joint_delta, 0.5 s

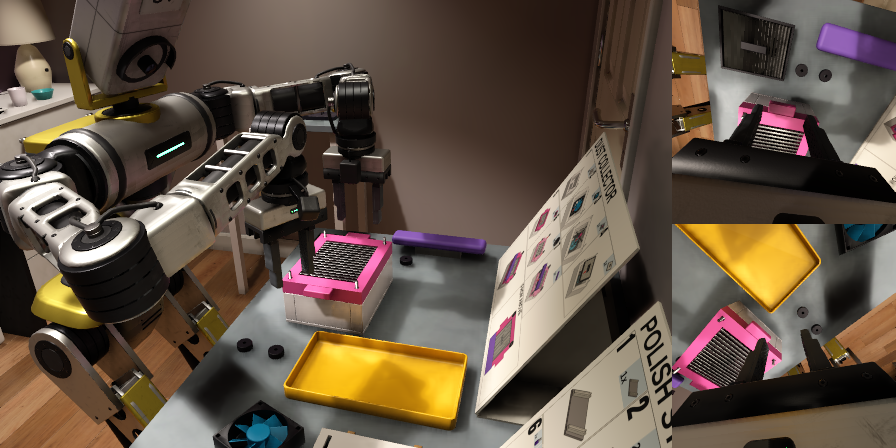R joints 90 32 -78 116 -85 102 -67, 360 -84 932, 0 -1 -100, -48 -88 1, 46. L joints 92 45 -82 117 -84 98 163, 381 155 923, 0 0 -100, 100 1 0, 58. Torso joints 325. Base. Camera 710 -734 1351, -35 83 -43, 93 36 -6

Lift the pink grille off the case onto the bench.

R519479481472505483707508 L496501498502495496500500 T499 B500500500
